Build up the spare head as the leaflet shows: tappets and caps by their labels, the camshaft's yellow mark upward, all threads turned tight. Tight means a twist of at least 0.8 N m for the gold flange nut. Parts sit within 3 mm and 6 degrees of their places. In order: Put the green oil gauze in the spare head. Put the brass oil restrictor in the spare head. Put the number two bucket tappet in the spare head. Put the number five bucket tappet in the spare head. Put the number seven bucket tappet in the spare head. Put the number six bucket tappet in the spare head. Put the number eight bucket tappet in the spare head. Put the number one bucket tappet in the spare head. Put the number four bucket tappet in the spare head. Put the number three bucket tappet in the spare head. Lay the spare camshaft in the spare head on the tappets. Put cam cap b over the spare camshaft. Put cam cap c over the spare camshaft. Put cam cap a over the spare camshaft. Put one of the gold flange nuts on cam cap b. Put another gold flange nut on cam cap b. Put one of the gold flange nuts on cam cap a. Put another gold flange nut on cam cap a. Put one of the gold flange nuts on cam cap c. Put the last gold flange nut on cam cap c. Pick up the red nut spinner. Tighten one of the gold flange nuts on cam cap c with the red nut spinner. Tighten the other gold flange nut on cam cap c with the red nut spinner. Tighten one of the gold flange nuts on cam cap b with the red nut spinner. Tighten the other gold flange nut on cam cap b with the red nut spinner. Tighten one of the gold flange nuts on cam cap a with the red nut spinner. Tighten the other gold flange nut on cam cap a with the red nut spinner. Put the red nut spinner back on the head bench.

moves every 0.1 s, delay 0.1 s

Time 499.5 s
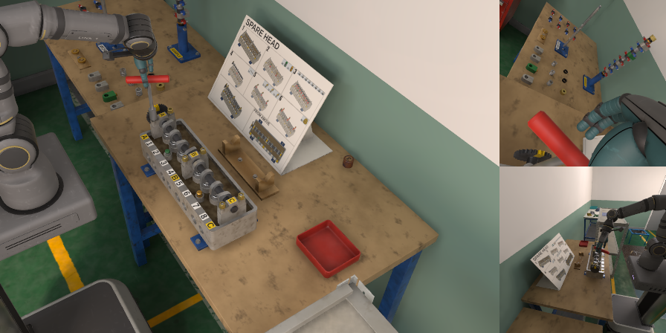C545 R435698534502600498493503600061t513502604i518576606m503576606e375629470

Ri500506499
Rt500499500
hold
hold
hold
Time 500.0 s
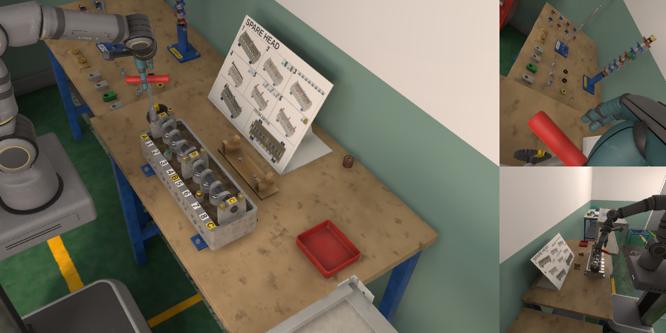C545 R435698534502600498493503600081t513491604i518587605m503587605e375629470

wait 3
R501500500496501500500
R501498499493502500500
R501497500488503500500
R501495500485504500500
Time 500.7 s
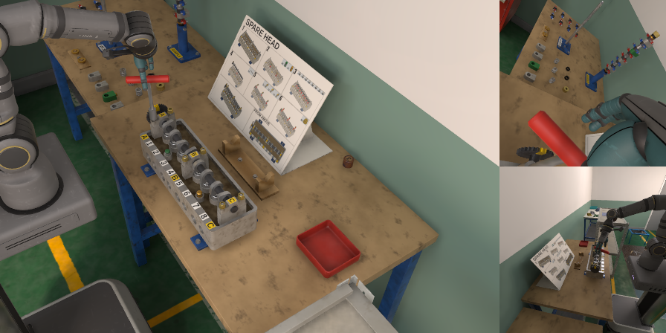C545 R435698534502600493494507600081t513491604i518587605m503587605e375629471

R501495500483504500500
R501494499483504500500
R501495499484503500500
R502496499486503500500
